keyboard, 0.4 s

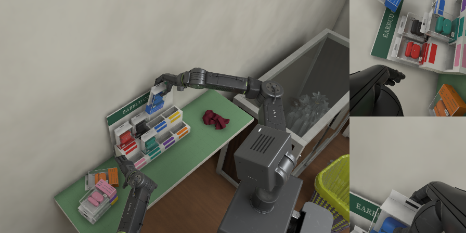R -42 984 984, -52 85 -8, -64 -32 70, 26, tips 13 16 104, 18 55 106, 4 55 105, -10 56 102, -22 57 91. L -187 1175 683, -53 84 14, 17 27 -95, 81, tips 12 20 98, 17 -97 101, 3 -98 100, -10 -99 97, -24 -96 79. Base. Camera 2207, 2 76 65, 100 -3 0

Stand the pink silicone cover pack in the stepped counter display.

R> d2 f72 w10 i3 e3 l1 x15 L> a50 r4 s25 i1 q10 l11
